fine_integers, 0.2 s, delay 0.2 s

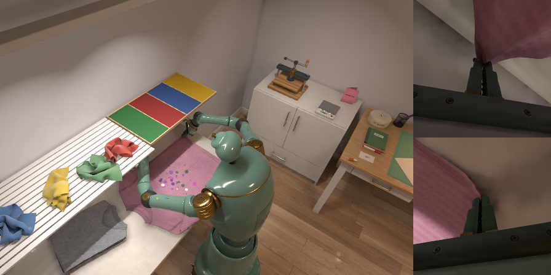R 660 -261 826, 41 31 -86, 71 -70 9, 3. L 760 214 856, 69 27 -68, -53 82 -21, 4. Base. Camera -282 897 2302, 38 -60 -70, -80 -60 8
65976,-26145,82589,-26720,-11635,-7892,270,76006,21367,85595,-7522,21888,436,374,0,0,0

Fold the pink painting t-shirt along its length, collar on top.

64503,-26213,84421,-26465,-13910,-8563,409,72928,21497,89546,-9182,20318,-2003,573,16,-22,4
